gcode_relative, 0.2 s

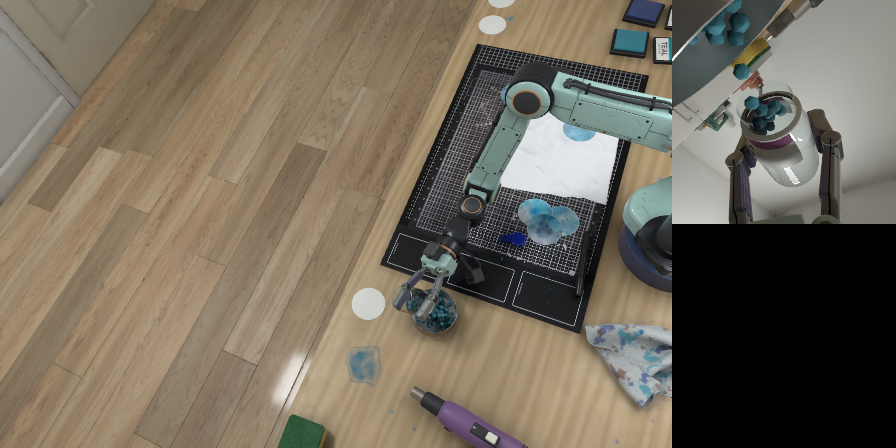R 58 471 91, -57 82 -5, -75 -49 44, 42. Camera -234 558 956, 49 -2 -87, -34 -92 -17

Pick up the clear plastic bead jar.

G91 G1 X-1.5 Y-2.8 Z6.1 A3.0 B-0.8 C1.0 S32.1
